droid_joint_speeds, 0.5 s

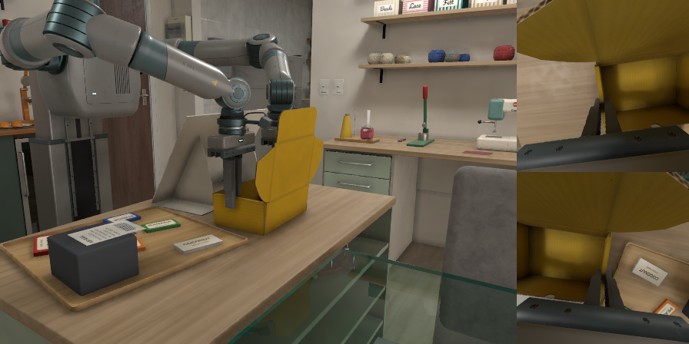R joints 94 20 -116 79 99 -67 57, 685 -112 69, -1 0 -100, -1 -100 0, 9. L joints 94 18 -117 77 100 -67 56, 691 108 69, -1 0 -100, -1 -100 0, 9. Torso joints 699. Base. Camera 1233 -872 345, -52 83 -21, 85 53 0

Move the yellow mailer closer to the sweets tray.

[-0.01, 0.00, 0.00, -0.01, 0.00, 0.00, -0.01, 0.62, -0.01, 0.00, 0.00, -0.01, 0.00, 0.00, -0.02, 0.62, -0.001, 0.000, 0.000, 0.000]
